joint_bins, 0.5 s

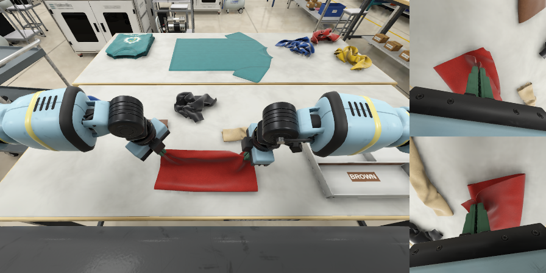R joints 104 42 -97 121 -112 75 171, 437 -142 901, 20 9 -98, -98 -1 -20, 2. L joints 105 43 -97 119 70 -73 -50, 451 145 908, 20 -12 -97, 75 -62 23, 2. Torso joints 452. Base. Head 0 52. Camera 162 0 1359, 62 0 -79, 0 -100 0

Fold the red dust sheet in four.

117 120 117 109 105 115 132 0 116 117 114 105 103 146 119 0 127 128 128 128 128 128
